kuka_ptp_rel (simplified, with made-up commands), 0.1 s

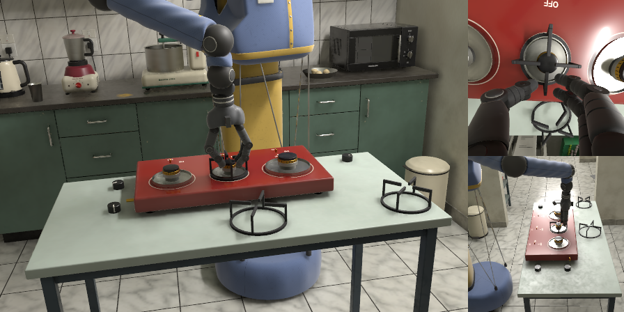R joints 90 61 -110 101 -70 1 52, 693 -455 123, -4 7 -100, 21 98 6, 29, tips 0 -27 177, 15 25 178, -15 25 178. Torso joints 857. Base. Camera 1953 -950 632, -87 35 -34, 39 92 -5

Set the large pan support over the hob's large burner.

PTP_REL {A1 0.10, A2 0.07, A3 0.07, A4 0.18, A5 -0.14, A6 0.01, A7 0.11}
GRIP(29.8)
